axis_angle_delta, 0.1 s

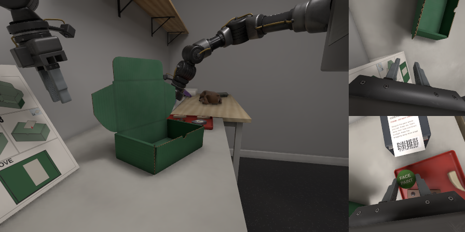R 703 -231 875, 44 12 -89, 22 -98 -2, 44. L 664 286 996, -7 -26 -96, -99 16 3, 36. Base. Camera 226 539 1052, 47 -85 -22, -87 -49 1

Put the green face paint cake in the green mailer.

right position: -4.6 1.0 1.9; rotation: -0.14 0.22 -0.96 2.3; gripper: 3.8
left position: 0.0 0.0 0.0
base: 0.0 0.0 0.0
